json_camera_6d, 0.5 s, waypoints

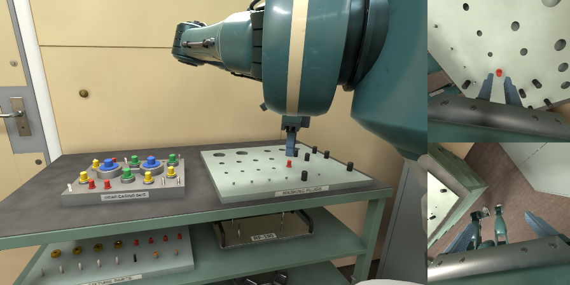R 584 -89 429, 1 96 29, 94 9 -33, 110. L 232 25 680, 0 96 28, 45 -26 86, 25. Base. Camera 292, -1 -96 -29
{"right": {"position": [0.584, -0.089, 0.429], "rotation": [0.345, -0.273, 0.898, 0.938, 0.091, -0.333], "gripper": 0.110}, "left": {"position": [0.232, 0.025, 0.680], "rotation": [-0.893, -0.125, 0.431, 0.449, -0.255, 0.856], "gripper": 0.025}, "base": [0.000, 0.000, 0.000]}

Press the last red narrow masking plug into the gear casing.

{"right": {"position": [0.584, -0.089, 0.429], "rotation": [0.345, -0.273, 0.898, 0.939, 0.091, -0.333], "gripper": 0.110}, "left": {"position": [0.233, 0.027, 0.681], "rotation": [-0.889, -0.119, 0.442, 0.457, -0.262, 0.850], "gripper": 0.025}, "base": [0.000, 0.000, 0.000]}
